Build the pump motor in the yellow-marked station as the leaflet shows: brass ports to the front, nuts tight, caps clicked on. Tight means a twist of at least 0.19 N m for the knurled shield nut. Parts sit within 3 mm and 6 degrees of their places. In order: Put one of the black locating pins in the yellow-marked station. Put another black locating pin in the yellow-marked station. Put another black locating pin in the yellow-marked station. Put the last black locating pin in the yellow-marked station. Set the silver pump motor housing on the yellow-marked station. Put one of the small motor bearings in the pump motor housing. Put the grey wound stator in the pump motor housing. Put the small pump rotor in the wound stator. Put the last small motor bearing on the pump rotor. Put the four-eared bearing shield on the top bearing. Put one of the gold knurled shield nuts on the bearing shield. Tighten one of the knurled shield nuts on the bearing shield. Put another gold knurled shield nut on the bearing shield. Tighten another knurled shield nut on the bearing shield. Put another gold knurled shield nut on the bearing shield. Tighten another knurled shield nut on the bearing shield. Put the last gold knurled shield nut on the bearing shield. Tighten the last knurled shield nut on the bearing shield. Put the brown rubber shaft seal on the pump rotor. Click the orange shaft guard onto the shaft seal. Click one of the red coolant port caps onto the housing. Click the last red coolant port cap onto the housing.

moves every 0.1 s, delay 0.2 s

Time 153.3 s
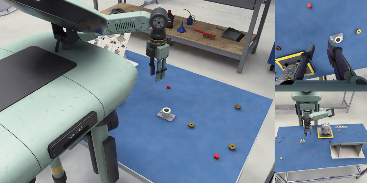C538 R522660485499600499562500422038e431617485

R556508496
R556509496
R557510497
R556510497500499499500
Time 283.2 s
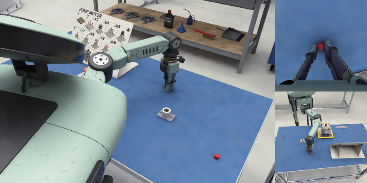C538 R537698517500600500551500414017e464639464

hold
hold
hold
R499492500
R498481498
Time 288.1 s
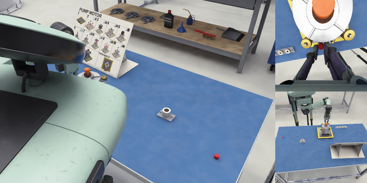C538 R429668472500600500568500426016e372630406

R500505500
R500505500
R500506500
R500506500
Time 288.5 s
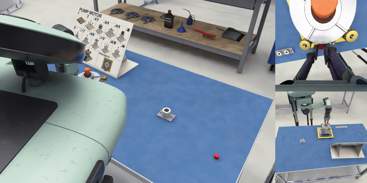C538 R429670472500600500568500426016e372631406

R500505500
R500507500
hold
hold
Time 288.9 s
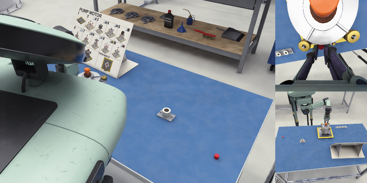C538 R429672472500600501568500426016e372632406

R500503500
R500501500499500500515
R500500500499500500505
hold
hold
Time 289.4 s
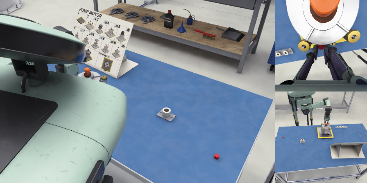C538 R429672472500600500568500426019e372632406

hold
hold
R500491500
R500481500
R500468500
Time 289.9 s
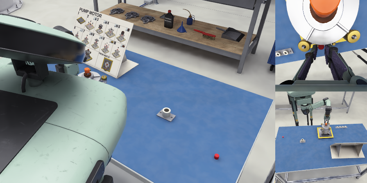C538 R429672472500600500568500426021e372632406

R500460500
R500464500
R503473499500501500500
R512486495500503500500
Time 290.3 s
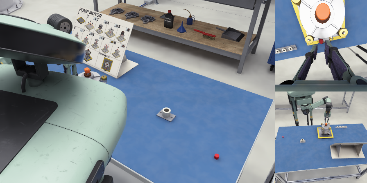C538 R429656472500600500568500426021e375625407

R524494489500506500504
R537501483500510500500
R546505479500513500500
R551508477500514500497
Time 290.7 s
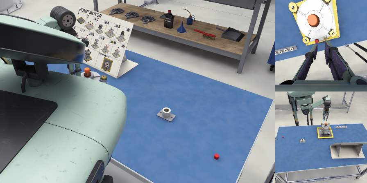C538 R436653469500600500563500422023e376622408

R551509476500514500500
R551509476500514500500
R551510476499513499500
R552511476499513499500
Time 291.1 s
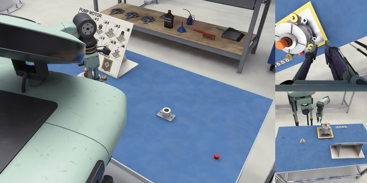C538 R456656460499600501546501411022e381620415

R552511476499514499500
R552511477500514499500e532498535
R550511477500514499505e535505539
R551512477500514499500e540506540
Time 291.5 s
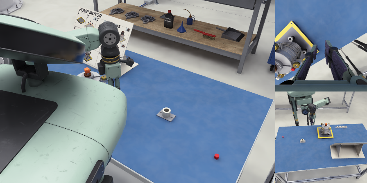C538 R478660451499600500529500404022e391616427

R551512476500513499500e547510542
R552512476500513499500e551508538
R551513476499514499500e554504531
R550513478500514500500e557509529
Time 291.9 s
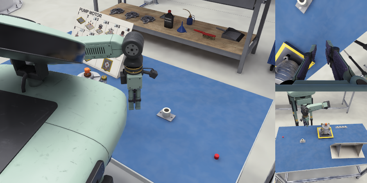C538 R499665441500600500510501400027e407618443

R550512477500513499500e560512526
R551513477500513499503
R550513477500513499500
R550513477500514499500
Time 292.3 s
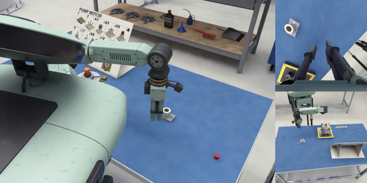C538 R519670432499600500490500400027e431621456

R550513478500514499496
R550513478500513499500
R550514478500513499500
R550514477500513499500
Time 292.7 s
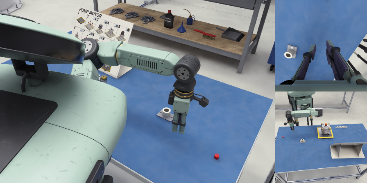C538 R540676422499600500471500404029e456622459

R549515478500513499500
R549515479500513499500
R545515481500512499500
R534513486500509498504
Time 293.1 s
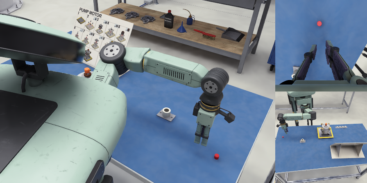C538 R561682413499600500453499411026e479624456

R522511491500506498500
R511506497
R504502500500501499497
hold
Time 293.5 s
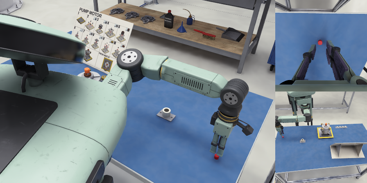C538 R573687407500600500443500418030e494628451

hold
hold
R500505500
R501511500
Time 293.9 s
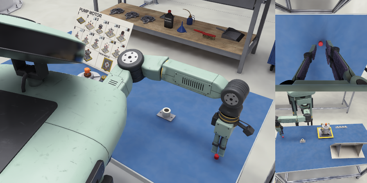C538 R574687407500600500443500418027e495628451

R501519500
R502523500
R501521500
R500516500
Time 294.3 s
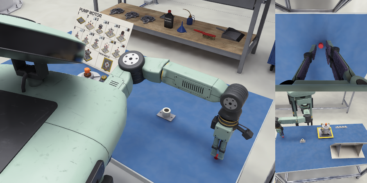C538 R574692407500600500443500418027e495630451

R500508500
hold
hold
R500500500500500500480
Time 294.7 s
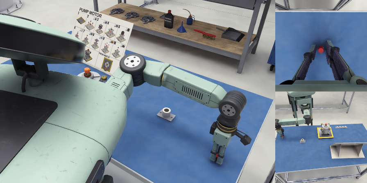C538 R574698407500600500443500418027e496633452

hold
hold
hold
hold
hold
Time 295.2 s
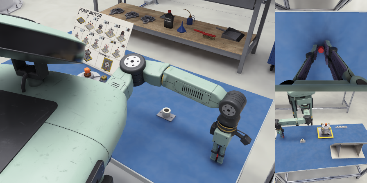C538 R574698407500600500443500418016e496633452

hold
hold
R497492501
R493483502500502500500
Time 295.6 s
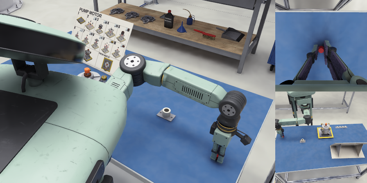C538 R574698407500600500443500418015e496633452

R479476505500506500500
R465474508500509501500
R455474512500511500500
R451476513500513501500e455496515
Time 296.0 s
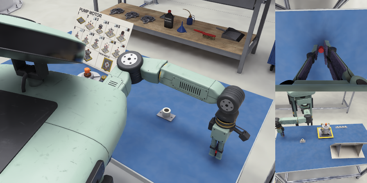C538 R571692408500600500440500420015e492631453

R449479514500514501500
R448481515500514501500
R447482516500514501500
R448482516500514502500
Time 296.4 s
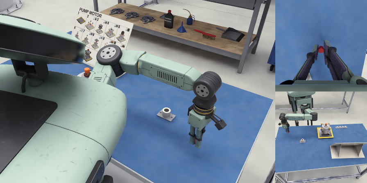C538 R551682413501600500427501432015e473628459

R448483518499514502500
R448484519500514501500
R448485520500514501500e441499493
R447484520500515501500e438497488
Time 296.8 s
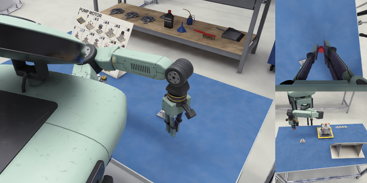C538 R530674420501600500415501448015e451629462

R447484521500515501500e436496482
R448486522500515501500e437496476
R449487523500514502500e437489468
R449487524500514501500e440493464
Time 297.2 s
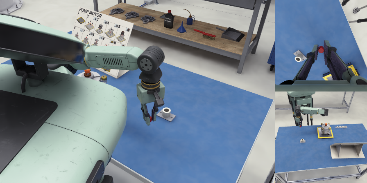C538 R508668428501600500406501466015e425630457

R450487525500514501500e445494461
R450488526500515501500e449493456
R450488527500515501500e455492454
R450488526500514501500e462496457
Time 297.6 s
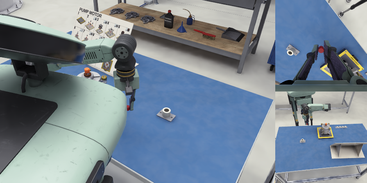C538 R487663437501600500401501486015e401628443

R450489528500514501500e468494457
R450490530501515501500e473495460
R451492530501515501500e479493462
R451494531501515501500e484491464
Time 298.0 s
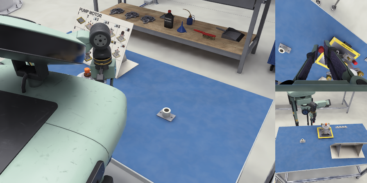C538 R467658448501600499400501506015e384626425

R453496530500514501500e488500477
R457499529500513500500e491503484
R467505523501510500500e494500486
R480509515501506501500e496499490
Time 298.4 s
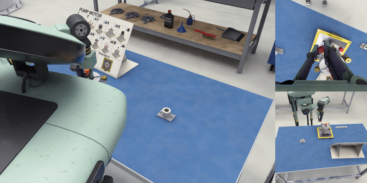C538 R447655460500600500404500527015e377624411

R491506507
hold
hold
hold
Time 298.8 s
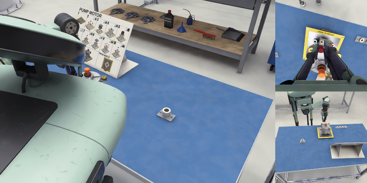C538 R437657467500600500407500537015e375625408

hold
R501505501
R501510501
R501517501
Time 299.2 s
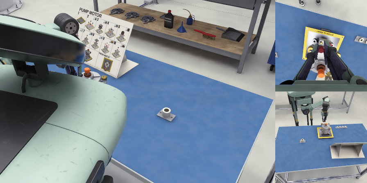C538 R437657467500600500407500537015e375625408

R500521501
R500519500
R500515500
R500508500
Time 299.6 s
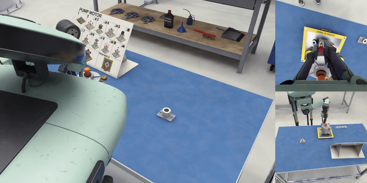C538 R437665467500600500407500537015e374628408

hold
hold
R500500500
R500502500
R500504500
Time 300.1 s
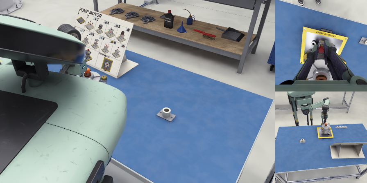C538 R437668467500600500407500537015e373630408

R500506500
R500506500
R500506500
R500505500
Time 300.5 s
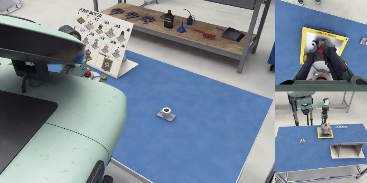C538 R437669467500600500407500537015e373631408

R500505500
R500505500
R500505500
R500506500
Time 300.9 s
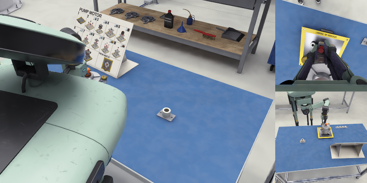C538 R437671467500600500407500537015e372632408

R500506500
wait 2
R500503500
R500501500500500500514
R500500500500500500506
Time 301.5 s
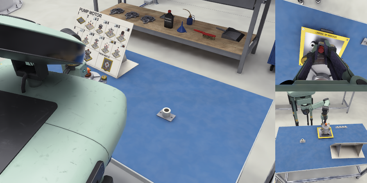C538 R437672467500600500407500537015e372633408

hold
hold
hold
hold
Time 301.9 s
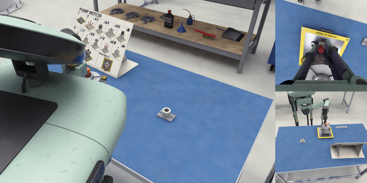C538 R437672467500600500407500537022e372633408

R500492500e502492499
R500482500
R500469500
R500461500
R500463500
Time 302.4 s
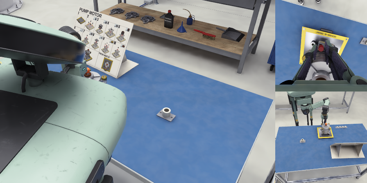C538 R437668467500600500407500537022e373630407

R501470498499500500509
R501478493
R502484487500500500520e502489492
R503488481
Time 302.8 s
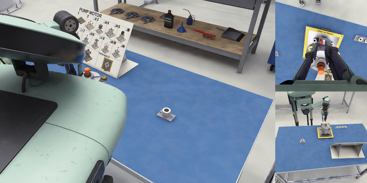C538 R437654467500600500407500537023e376624408

R505489478500500500519
R505490476
R505491476500500500520
R504493478
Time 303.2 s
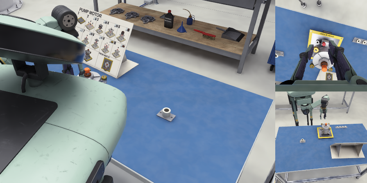C538 R439648460500600500407500537046e376621404

R504495480499500500509
R503499484e499497491
R502501490
R501502495
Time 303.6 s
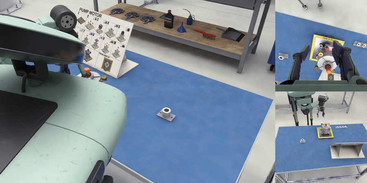C538 R441645450500600501407500537069e375619400

hold
hold
hold
hold
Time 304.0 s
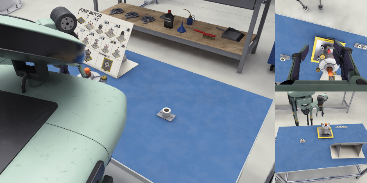C538 R441645448500600500407500537070e374619398

hold
hold
hold
hold
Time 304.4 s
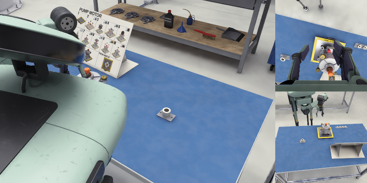C538 R441645448500600500407500537070e374619398

hold
hold
hold
hold
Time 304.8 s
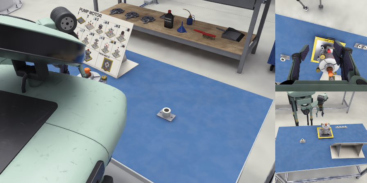C538 R441645448500600500407500537070e374619398

done
